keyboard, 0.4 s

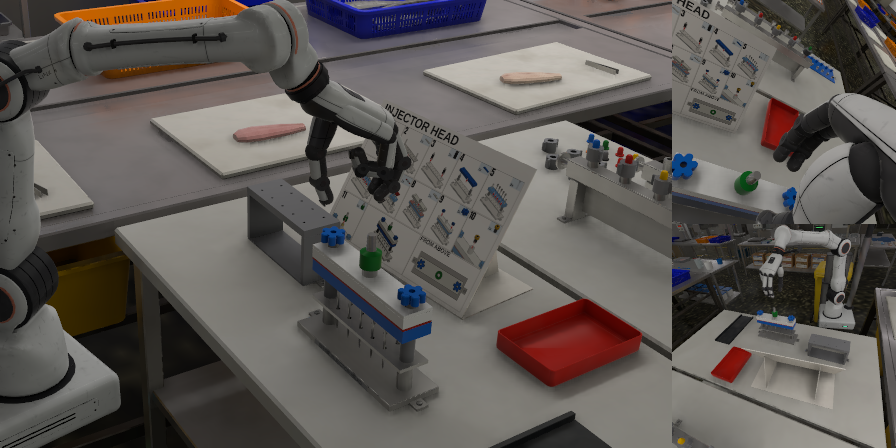R 49 636 1336, 1 100 0, 95 -1 32, 61, tips 21 25 176, 33 107 178, 9 108 178, -14 57 94, -30 56 84. Base. Camera 1811, 2 46 89, 100 -4 0

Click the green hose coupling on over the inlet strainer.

> a47 r11 s29 x1
